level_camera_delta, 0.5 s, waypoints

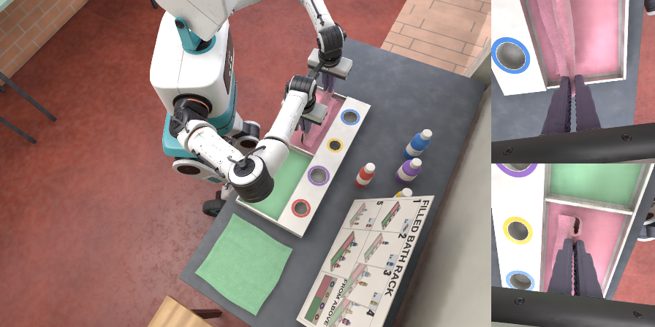R 101 955 557, 11 99 11, -86 3 51, 4. L 193 954 717, 11 99 11, -85 4 52, 7. Base. Camera 1063, -10 91 41, 99 11 0

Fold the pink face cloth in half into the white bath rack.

R460554524497499496499 L462556524497500496499 B500500500
